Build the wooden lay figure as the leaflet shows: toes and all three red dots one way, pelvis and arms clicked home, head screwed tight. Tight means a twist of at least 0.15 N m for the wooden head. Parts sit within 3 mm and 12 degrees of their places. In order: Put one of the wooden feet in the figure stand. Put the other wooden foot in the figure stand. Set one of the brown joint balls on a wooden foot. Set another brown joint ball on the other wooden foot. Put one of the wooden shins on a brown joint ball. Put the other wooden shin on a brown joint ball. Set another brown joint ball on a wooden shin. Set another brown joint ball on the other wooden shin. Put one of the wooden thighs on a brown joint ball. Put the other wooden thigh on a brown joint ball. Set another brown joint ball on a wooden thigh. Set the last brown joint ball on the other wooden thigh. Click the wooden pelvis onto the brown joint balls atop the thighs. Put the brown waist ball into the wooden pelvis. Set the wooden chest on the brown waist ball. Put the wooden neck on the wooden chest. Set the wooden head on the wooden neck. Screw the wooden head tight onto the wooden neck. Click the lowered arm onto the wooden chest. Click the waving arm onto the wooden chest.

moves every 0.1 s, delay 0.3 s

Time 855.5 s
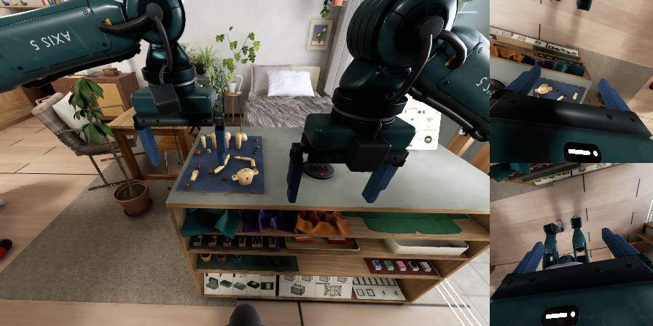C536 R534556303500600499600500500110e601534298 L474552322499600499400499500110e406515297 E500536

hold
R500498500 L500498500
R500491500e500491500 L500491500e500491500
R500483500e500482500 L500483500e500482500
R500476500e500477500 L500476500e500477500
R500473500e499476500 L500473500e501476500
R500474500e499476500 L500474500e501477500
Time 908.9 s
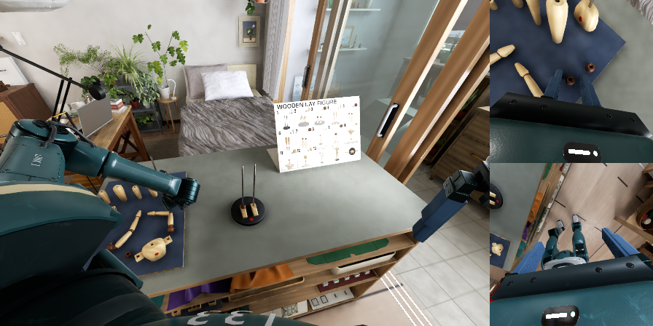C538 R567555276499600500586500449110e622533237 L433638370451572549571500570035e407549324 E531538

hold
hold
hold
hold
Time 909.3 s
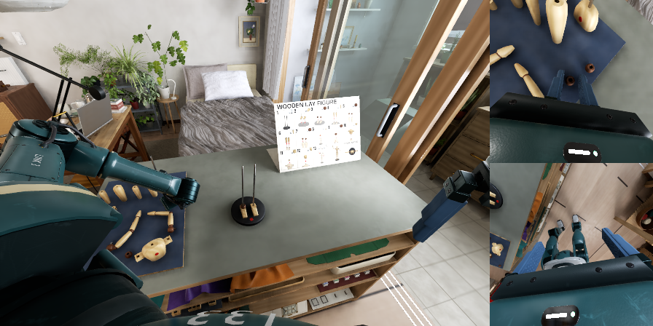C538 R567555276499600500586500449110e622533237 L433638370451572549571500570023e406549324 E531538

L500500500500500500494
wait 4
L501489500
L503476499
L512464498
L522458496e500489501
L530455495e506488506
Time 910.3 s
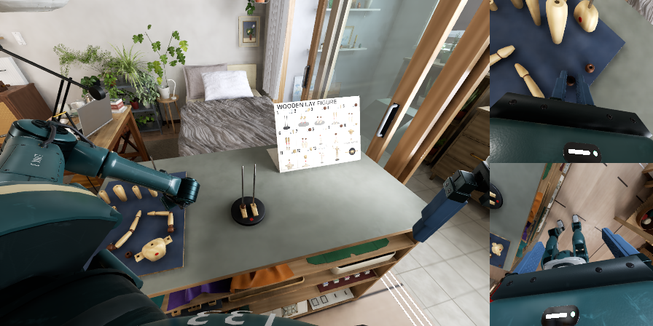C538 R567555276499600499586500449110e622533237 L433636370451572549571500570018e406548324 E531538

L533455494e512489510
L535455494
L536456494
L538458494500499500500
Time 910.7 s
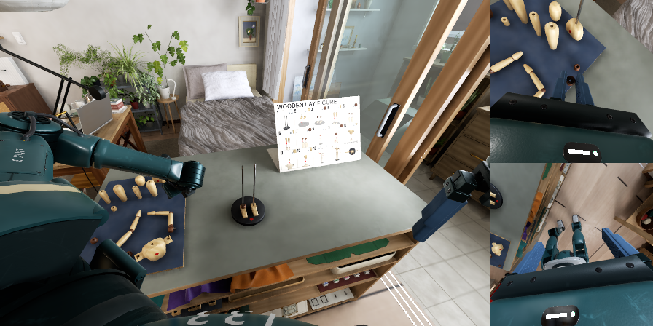C538 R567555276499600499586500449110e622533237 L441619369452572550571500570018e405544323 E531538

L540460493
L544464493e537483519
L547468492e545476519
L550473491e550468516
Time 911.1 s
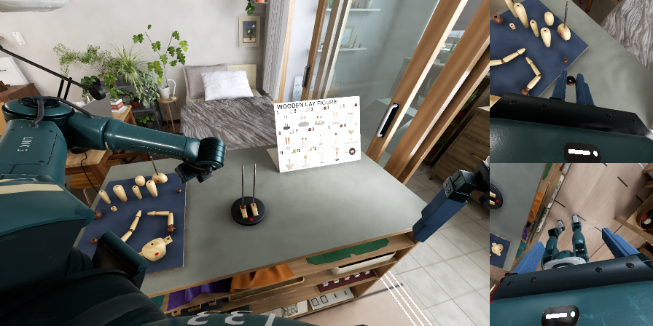C538 R567555276499600500586500449110e622533237 L457601366451572549571500570018e412539329 E531538

L552477491e555463511
L553483491e558464505
L554487491e559467499
L553492490e557477496
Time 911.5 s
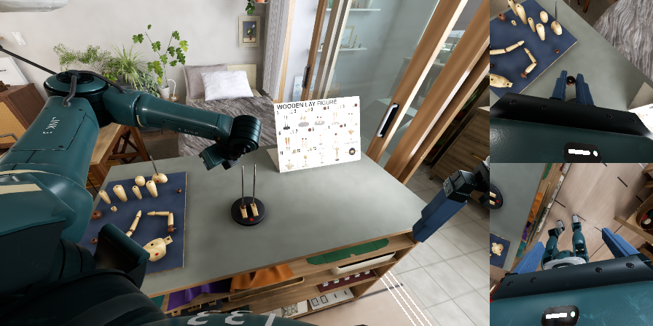C538 R567555276499600500586500449110e622533237 L476587362451572549571500571018e431529336 E531538

L549496491499501499500
L535504494
L520511497
L508509499
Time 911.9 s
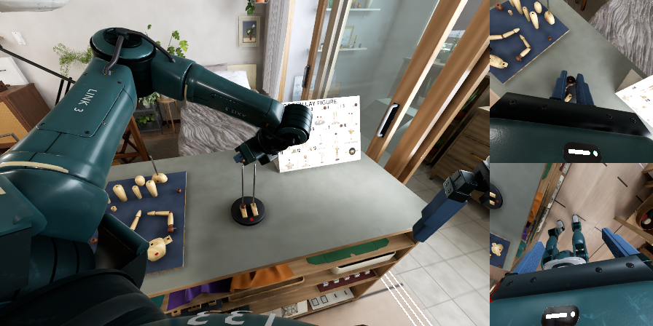C538 R567555276499600499586500449110e622533237 L499580359450571549570500571018e456516337 E531538

hold
L500500500
hold
hold
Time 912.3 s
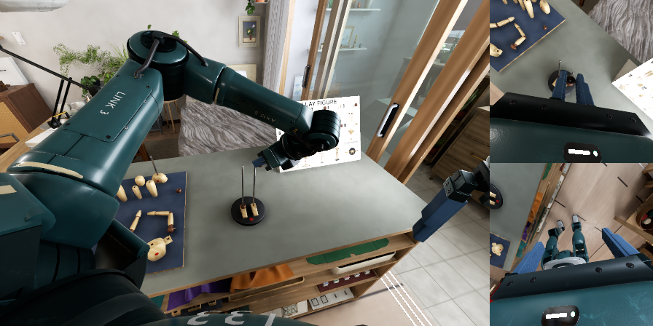C538 R567555276499600500586500449110e622533237 L509583357451572549571500570018e466518337 E531538

L499500502
L497501504
L496501505
L497501505
L497500505
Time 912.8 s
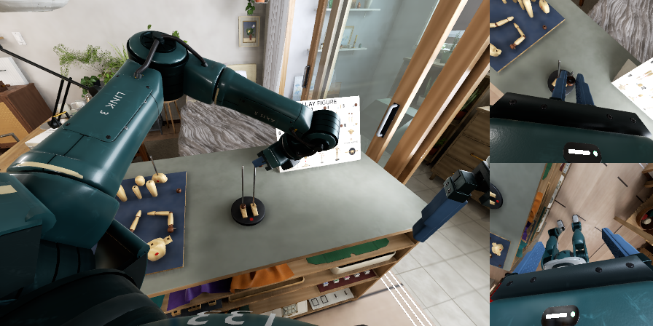C538 R567555276499600500586500449110e622533237 L509583357451572549571500570018e466518337 E531538

L497500505
L497501505
L497501505
L497502504
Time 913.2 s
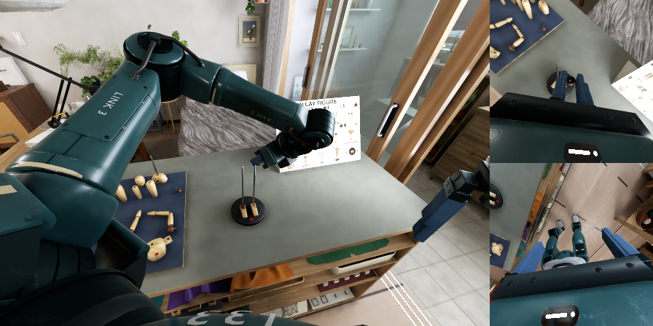C538 R567555276499600500586500449110e622533237 L507583360451572549571500570018e464518337 E531538

L498502503
L499504502
L499505501
L500506500
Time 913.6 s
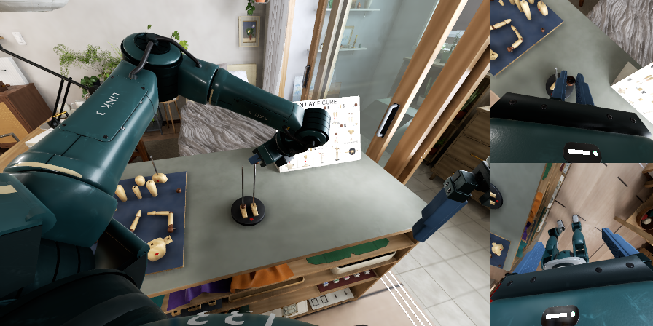C538 R567555276499600500586500449110e622533237 L506584361451572549571500570018e463518337 E531538

L500506500
L500506500
L500505500
hold
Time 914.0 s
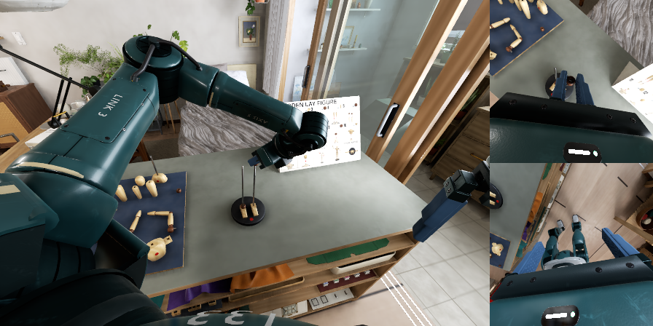C538 R567555276499600500586500449110e622533237 L506586362451572549571500570018e463519338 E531538

hold
L500500500
hold
L500502500
L500510500
L500521500
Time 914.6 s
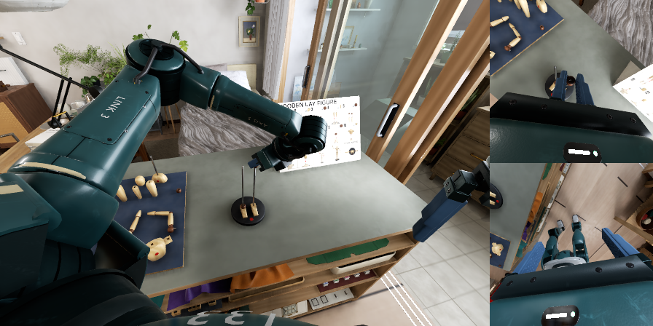C538 R567555276499600500586500449110e622533237 L506588362451572549571500570018e463520338 E531538

L500532500
L500539500
L500542500e511521502
L501542500e512521501
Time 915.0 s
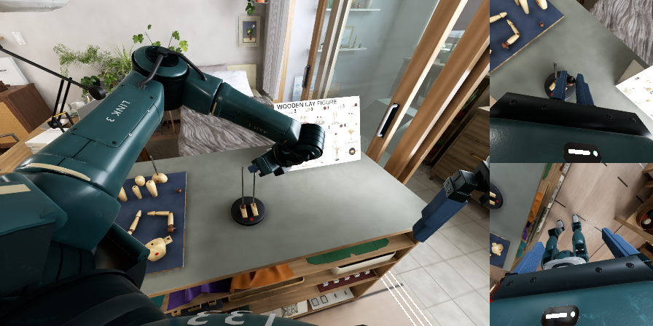C538 R567555276499600500586500449110e622533237 L506594362451572549571500570018e464523338 E531538

L501542500
L500543500
L500542500
L500539500e503533499
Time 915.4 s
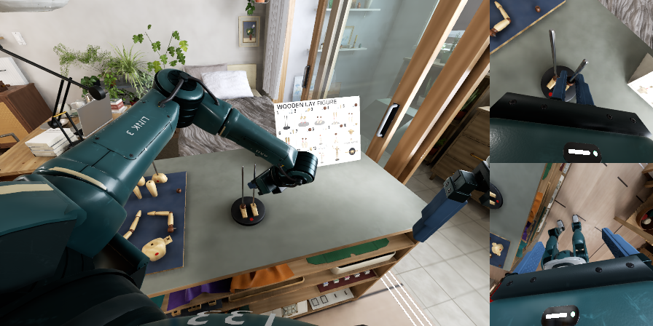C538 R567555276499600500586500449110e622533237 L506612362451572549571500570018e469532339 E531538

L500530499
L500521500
L500511500
L500504500500500500515
